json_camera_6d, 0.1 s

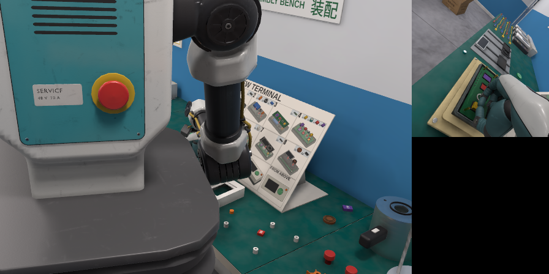R -41 89 1242, -5 91 41, -57 -36 73, 0, tips 17 37 107, 19 51 108, 7 44 74, -10 40 66, -21 39 60. Base. Camera 625, 5 -91 -41
{"arm": {"position": [-0.041, 0.089, 1.242], "rotation": [-0.818, 0.201, -0.539, -0.573, -0.363, 0.735], "gripper": 0.000, "thumb": [0.017, 0.037, 0.107], "index": [0.019, 0.051, 0.108], "middle": [0.007, 0.044, 0.074], "ring": [-0.010, 0.040, 0.066], "little": [-0.021, 0.039, 0.060]}, "base": [0.000, 0.000, 0.000]}

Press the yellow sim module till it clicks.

{"arm": {"position": [-0.041, 0.089, 1.243], "rotation": [-0.818, 0.201, -0.539, -0.573, -0.363, 0.735], "gripper": 0.000, "thumb": [0.017, 0.042, 0.107], "index": [0.019, 0.051, 0.108], "middle": [0.007, 0.044, 0.074], "ring": [-0.010, 0.040, 0.066], "little": [-0.021, 0.039, 0.059]}, "base": [0.000, 0.000, 0.000]}
